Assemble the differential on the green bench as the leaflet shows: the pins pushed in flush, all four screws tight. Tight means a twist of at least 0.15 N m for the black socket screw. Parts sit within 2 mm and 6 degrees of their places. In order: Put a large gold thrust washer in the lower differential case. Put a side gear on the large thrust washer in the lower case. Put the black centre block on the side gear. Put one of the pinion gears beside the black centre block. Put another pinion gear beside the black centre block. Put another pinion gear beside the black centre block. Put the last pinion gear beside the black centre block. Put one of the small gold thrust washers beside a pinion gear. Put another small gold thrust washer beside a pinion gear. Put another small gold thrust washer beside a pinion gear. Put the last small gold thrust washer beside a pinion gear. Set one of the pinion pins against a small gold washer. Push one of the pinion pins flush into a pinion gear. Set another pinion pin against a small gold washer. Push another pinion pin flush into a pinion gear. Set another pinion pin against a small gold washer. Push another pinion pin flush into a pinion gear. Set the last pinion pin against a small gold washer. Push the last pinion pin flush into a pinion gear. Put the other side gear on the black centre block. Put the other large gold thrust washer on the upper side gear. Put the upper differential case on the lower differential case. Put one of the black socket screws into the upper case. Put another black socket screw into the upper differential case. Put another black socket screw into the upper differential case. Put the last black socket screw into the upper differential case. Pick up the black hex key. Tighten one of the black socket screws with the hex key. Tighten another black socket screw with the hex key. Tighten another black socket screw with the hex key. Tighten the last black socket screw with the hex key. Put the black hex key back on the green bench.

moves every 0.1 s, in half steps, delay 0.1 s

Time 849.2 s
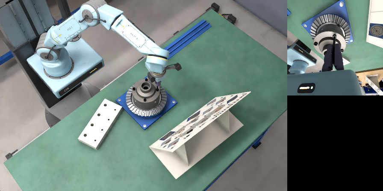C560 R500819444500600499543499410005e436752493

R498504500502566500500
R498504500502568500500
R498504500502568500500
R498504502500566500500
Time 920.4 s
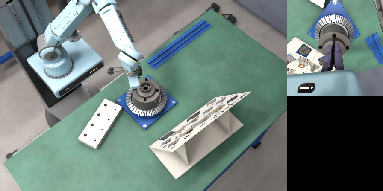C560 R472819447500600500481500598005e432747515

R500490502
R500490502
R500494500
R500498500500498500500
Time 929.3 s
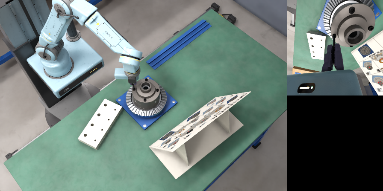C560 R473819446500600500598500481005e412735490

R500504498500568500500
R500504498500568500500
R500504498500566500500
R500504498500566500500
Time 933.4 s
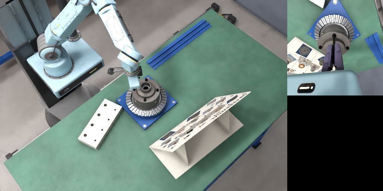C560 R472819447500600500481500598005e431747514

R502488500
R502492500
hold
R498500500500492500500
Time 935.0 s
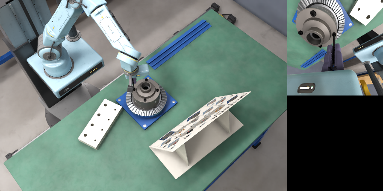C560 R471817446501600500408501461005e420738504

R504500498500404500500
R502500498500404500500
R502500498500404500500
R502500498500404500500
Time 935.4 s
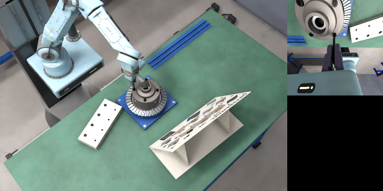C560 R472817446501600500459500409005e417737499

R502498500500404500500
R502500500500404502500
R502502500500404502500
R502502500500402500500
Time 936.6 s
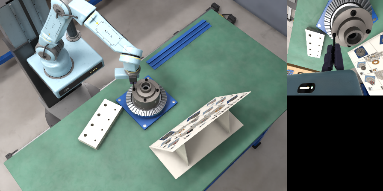C560 R473817446500600500597500523005e410734488

R500500502500416500500
R500500502500432500500
R500500500500454500500
R500500500500472500500
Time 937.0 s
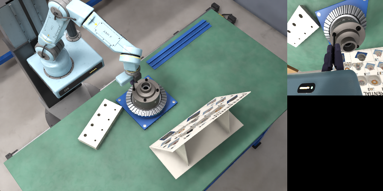C560 R473817446500600500573500568005e409734486

R500500500
hold
R500500500500500500500
hold
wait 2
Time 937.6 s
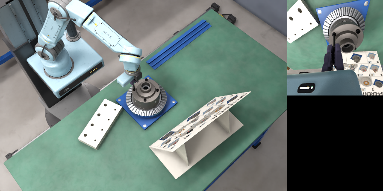C560 R473817446500600500570500572005e409734486

R500502500
hold
R500504500
hold
R500502500
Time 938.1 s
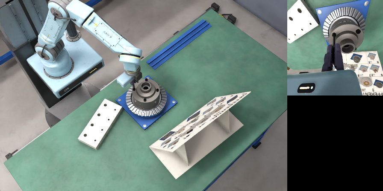C560 R473818446500600500570500572005e409734485

R500502498
R500504498
R500506500
R500500500
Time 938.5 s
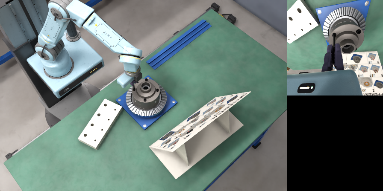C560 R473818446499600500570500572005e409734485

hold
hold
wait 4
R500502500
R500504500500504500500
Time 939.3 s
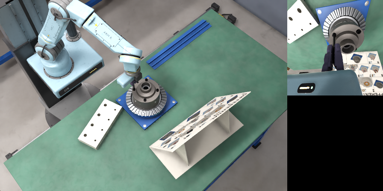C560 R473818446500600500570500572005e409734485

R500504500500520500500
R502504498500534500500
R502502498500540500500
R500502498500542498500
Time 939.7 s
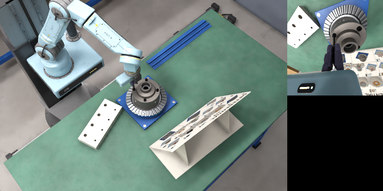C560 R473818446499600500584501555005e410735486

R500504500498542498500
R502502500498540500500
R502502498500540500500
R502502496502540500500
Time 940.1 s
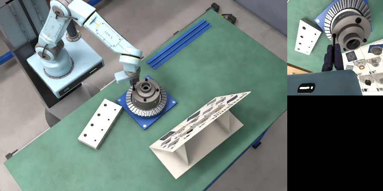C560 R473819446500600500597500526005e411735488

R502502498500540500500
R502504500498544500500
R500504500498552498500
R500502498500560498500
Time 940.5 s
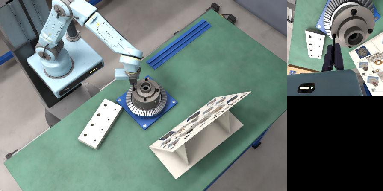C560 R473819446499600499600500491005e412735489

R500502496502564498500
R500502498500566500500
R500504498500566500500
R500504498500566500500
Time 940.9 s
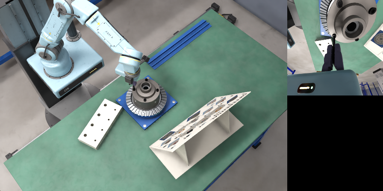C560 R472819445499600500583501444005e414736491

R500504498500566498500
R500504498500566498500
R500502498500566500500
R500504498500568500500
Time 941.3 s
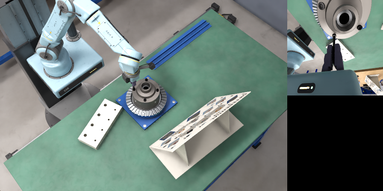C560 R472819445499600501545501411005e415736494

R500504500498568498500
R500502500498566498500
R502502500500566500500
R500504500500566498500
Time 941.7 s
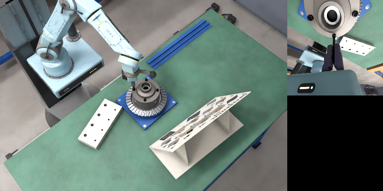C560 R472819445499600501495501400005e417737496

R500504500498566498500
R502504500498566500500
R502504500500566500500
R500502500500566498500
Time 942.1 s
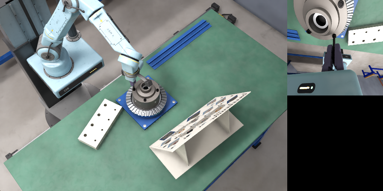C560 R472819445499600500447500415005e419738499

R500502500498566498500
R502504500498566500500
R502504500498566500500
R500504500498566498500
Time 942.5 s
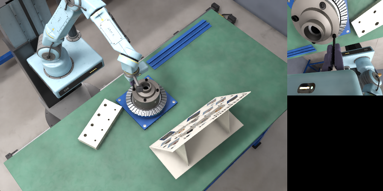C560 R472819446499600500412500452005e421739502

R500504502498566498500
R502502500500566500500
R502504500500566500500
R502504500498566500500
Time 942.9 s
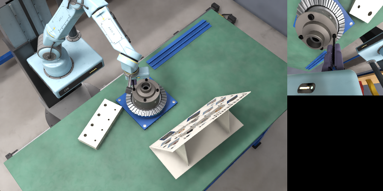C560 R471819446500600501400500501005e423740505

R502502500498566500500
R502504500500566500500
R502504500498566500500
R502502500498566500500
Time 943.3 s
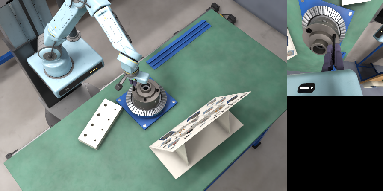C560 R472819446500600500413500550005e426742509

R502502500498566500500
R502504500500566500500
R504504500500566500500
R504504500498564500500
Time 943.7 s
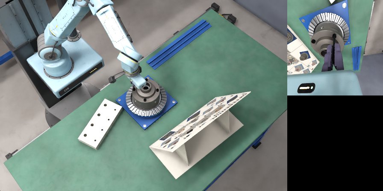C560 R472819446500600501449499586005e429745511

R504504500498556500500
R502502498500544500500
R502502498500528500500
hold
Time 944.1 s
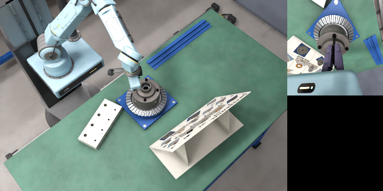C560 R472819446499600500481500598005e431746513

hold
R502498500
R502494500
R502490500
R502488500
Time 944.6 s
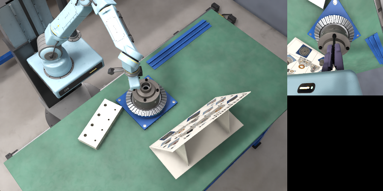C560 R472819446499600500481500598005e431746514

hold
R498498500500498498500
R500500500500486500500
R500500500500468500500
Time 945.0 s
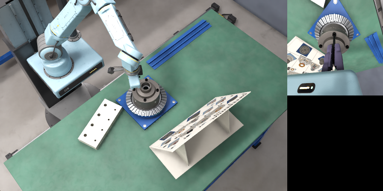C560 R472817446500600500479500598005e430746513

R500500500500448500500
R496500500500430500500
R498500498500416500500
R498500498500408500500
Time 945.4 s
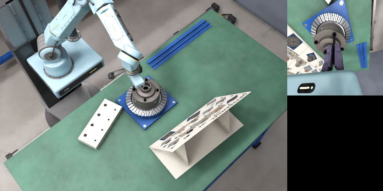C560 R472817447500600500445500584005e428744512

R500500498500404500500
R500498498500404500500
R500498498500404500500
R498498498500404498500
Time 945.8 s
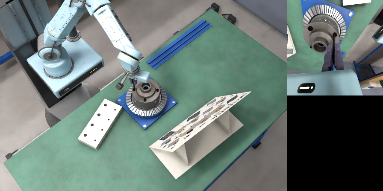C560 R472817446500600500402500518005e423740506

R498500498500404500500
R498500498500402500500
R500500498500402500500
R500500496502404500500
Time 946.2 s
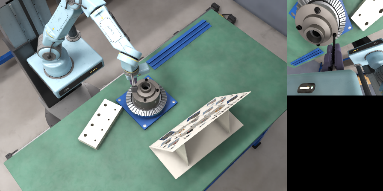C560 R472817446500600500411500454005e420738503

R502502496502404500500
R502502500500404500500
R502500500500402500500
R500498500500404500500
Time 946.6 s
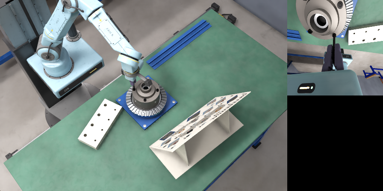C560 R472817445500600500474500403005e417736497

R500500498500404500500
R500500500500402500500
R502500500500404500500
R502500500500404500500
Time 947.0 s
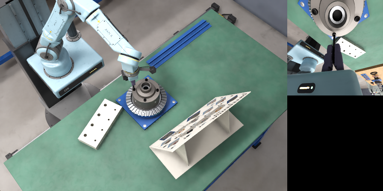C560 R472817445500600500547500412005e414735493

R502500502500402500500
R502500502500404500500
R502500502500404500500
R500500500500404500500
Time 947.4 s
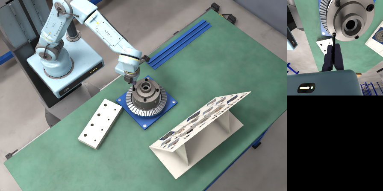C560 R472817445500600500594500466005e412735490

R500500500500404500500
R500498502498404500500
R500498504498412500500
R500500504500422500500
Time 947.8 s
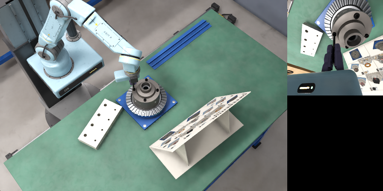C560 R473817446500600500593500538005e409734487

R500502502500440500500
R500500500500460500500
R500500500500480500500
R500500500
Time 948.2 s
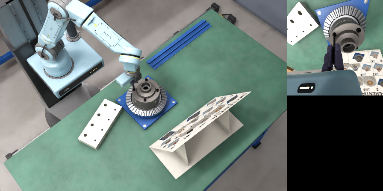C560 R472817446500600500570500571005e408734485

R500500502500500500500
hold
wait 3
R500502500
R500504500
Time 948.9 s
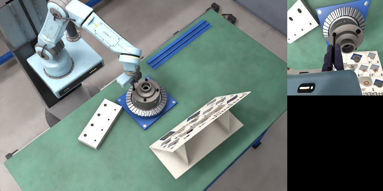C560 R472817446500600500570500572005e408734485

R500506500
hold
R500504500
hold
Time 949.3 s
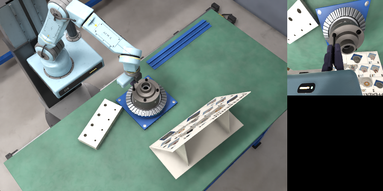C560 R472818446500600500570500572005e409734485

R500500500
hold
hold
hold
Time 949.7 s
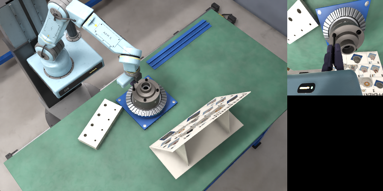C560 R472818446500600500570500572005e409734485

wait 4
R502502498
R502504498500514500500
R502506498500532500500
R502504500498540500500
R502502498498542500500
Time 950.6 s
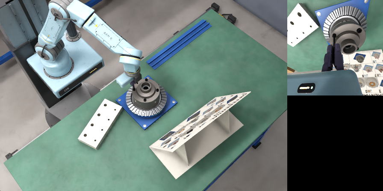C560 R473819446499600500577500563005e409735485

R500502498500542498500
R500504498500540498500
R500502498500540500500
R500502498500542500500
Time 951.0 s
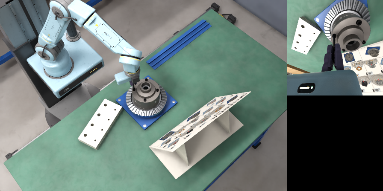C560 R473819446500600500595500532005e411735487

R500502498500540500500
R500504498500542500500
R500504498500550500500
R500504498500558500500
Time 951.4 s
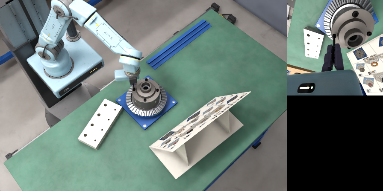C560 R473819446500600501600500500005e412735488

R500502498500564500500
R498504498500564500500
R498504498500566500500
R498504500500566500500
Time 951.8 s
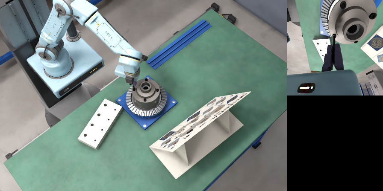C560 R472819446500600500591500459005e413735490

R500504500500566502500
R500504500500566502500
R498504500500558500500
R498504500500546498500
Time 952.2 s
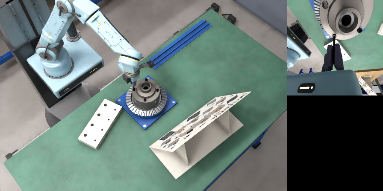C560 R472819445500600500555500416005e415736493

R500504500500542500500
R500504500500540502500
R500504500500540500500
R498502500500540498500
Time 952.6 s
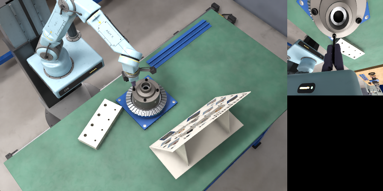C560 R472819445500600500525500403005e416736495

R500504502500540500500
R500504502500540500500
R500504502500540500500
R500504502500540500500
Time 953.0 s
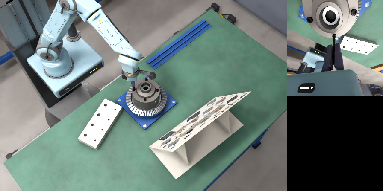C560 R472819445500600500494500400005e417737497

R500504500502540500500
R500504500502538500500
R500504502500540500500
R500504502498540500500
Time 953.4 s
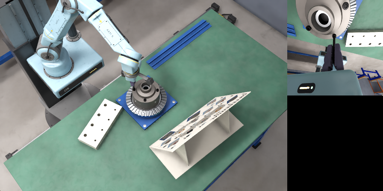C560 R472819445500600500464500407005e418737498

R500504502500540500500
R500502502500540500500
R500504502500540500500
R500504502500540500500
